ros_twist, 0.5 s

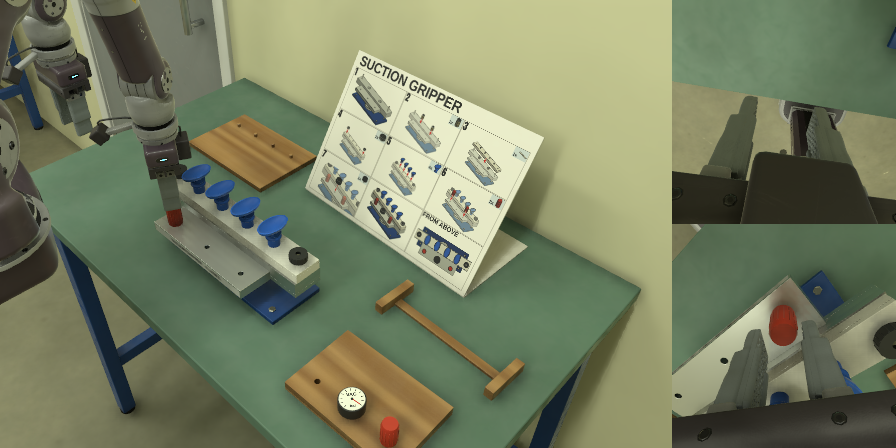R 385 28 148, 1 0 -100, 48 88 1, 31. L 349 254 212, 0 0 -100, 0 -100 0, 44. Base. Camera -35 -786 838, 54 53 -65, 70 -71 0

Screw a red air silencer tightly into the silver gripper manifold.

right_twist: {linear: {x: 0.001, y: 0.000, z: -0.001}, angular: {x: 0.00, y: -0.01, z: 2.01}}
right_gripper: {position: 0.031}
left_twist: {linear: {x: 0.000, y: 0.000, z: 0.000}, angular: {x: 0.00, y: 0.00, z: 0.00}}
left_gripper: {position: 0.044}
cmd_vel: {linear: {x: 0.000, y: 0.000}, angular: {z: 0.000}}
